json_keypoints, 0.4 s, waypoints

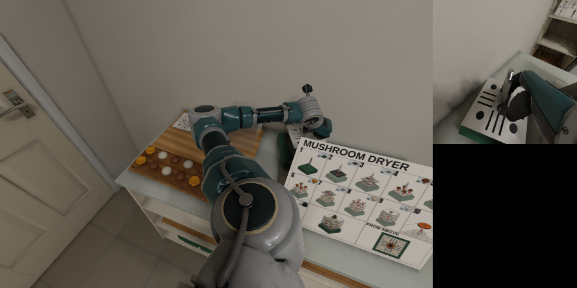R -84 -730 149, 15 -45 -88, -95 -30 0, 23, tips 14 28 124, 23 66 125, 5 66 125, -10 43 56, -22 42 50. Base. Head -68 45. Camera 82 -81 613, 26 -65 -71, -93 -37 0
{"arm": {"points": [-101.7, -675.7, 254.6, -63.6, -723.4, 149.0, -104.6, -736.2, 148.8], "thumb": [13.8, 27.7, 123.9], "index": [23.2, 65.5, 124.6], "middle": [5.4, 65.7, 125.2], "ring": [-9.8, 43.2, 55.9], "little": [-22.0, 42.2, 50.5]}, "base": [0.0, 0.0, 0.000], "head": [-1.186, 0.785]}

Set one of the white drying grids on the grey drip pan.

{"arm": {"points": [-100.9, -676.4, 222.1, -70.1, -726.3, 116.5, -96.8, -734.7, 116.4], "thumb": [16.9, 45.7, 118.0], "index": [22.3, 58.2, 122.6], "middle": [5.4, 58.1, 122.6], "ring": [-9.9, 43.4, 55.9], "little": [-21.7, 42.2, 50.4]}, "base": [-0.2, -0.1, 0.000]}
